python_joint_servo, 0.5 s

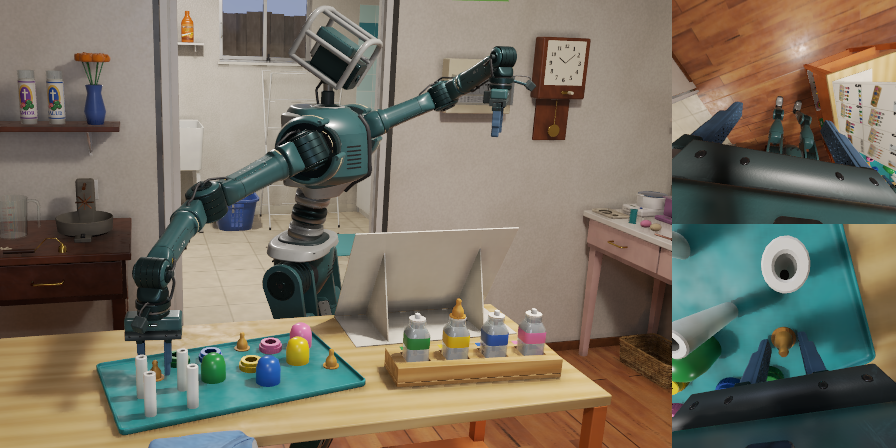R joints 119 131 -116 44 -101 75 -17, -87 -762 25, 0 0 -100, -90 -45 0, 38. L joints 115 30 -82 74 -74 115 -131, 494 176 458, 0 0 -100, 0 -100 0, 110. Torso joints 492. Base. Camera 636 -1941 689, -27 93 -25, 96 29 3
right.servo_j([2.080, 2.289, -2.020, 0.773, -1.771, 1.306, -0.305])
right.gripper.move(0.038)
left.servo_j([2.001, 0.525, -1.435, 1.289, -1.286, 2.001, -2.286])
left.gripper.move(0.110)
torso.move(0.492)
base.move(0.000, 0.000, 0.000)

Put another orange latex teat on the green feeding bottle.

right.servo_j([2.079, 2.289, -2.020, 0.773, -1.771, 1.305, -0.305])
right.gripper.move(0.016)
